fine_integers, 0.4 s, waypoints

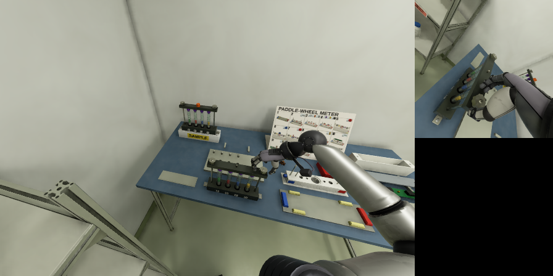R 350 -379 1058, 1 0 -100, 73 69 1, 46, tips 12 10 105, 20 69 105, 5 69 105, -9 33 55. Base. Head -24 40. Camera 128 -38 1511, 70 -31 -64, -41 -91 0
34993,-37882,105784,12368,28770,138,4648,1235,972,10451,1983,6857,10534,513,6904,10515,-852,3347,5527,0,0,0,-4199,6956

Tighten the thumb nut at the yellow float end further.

35079,-38343,105615,12389,28756,121,3624,1235,1472,10451,1983,6357,10534,513,6404,10515,-834,3427,5531,-40,18,-6,-4199,6947
